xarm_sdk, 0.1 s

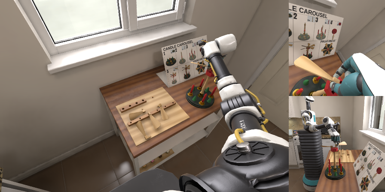R 478 -692 1059, 4 0 -100, 60 -80 2, 0, tips 16 37 124, 16 59 125, 6 45 63, -11 43 56, -22 42 51. Base. Head -28 49. Camera 60 -43 1560, 58 -31 -75, -47 -88 0
arm.set_servo_cartesian([478.2, -692.3, 1059.1, 178.7, -1.6, 36.6])
arm.set_gripper_position(1)
arm.move_thumb(15.7, 36.9, 124.2)
arm.move_index(16.0, 59.1, 125.2)
arm.move_middle(6.5, 44.8, 62.5)
arm.move_ring(-10.6, 43.3, 55.6)
arm.move_little(-22.1, 41.9, 50.8)
base.move(0.0, 0.0, 0.0)
head.move(-27.9, 48.7)

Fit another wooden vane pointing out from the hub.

arm.set_servo_cartesian([478.2, -691.9, 1056.0, 178.7, -1.6, 37.6])
arm.set_gripper_position(0)
arm.move_thumb(17.0, 46.9, 121.2)
arm.move_index(17.7, 50.2, 122.2)
arm.move_middle(6.4, 44.9, 62.5)
arm.move_ring(-10.8, 43.6, 55.4)
arm.move_little(-21.7, 41.8, 50.7)
base.move(0.0, -0.1, 0.0)
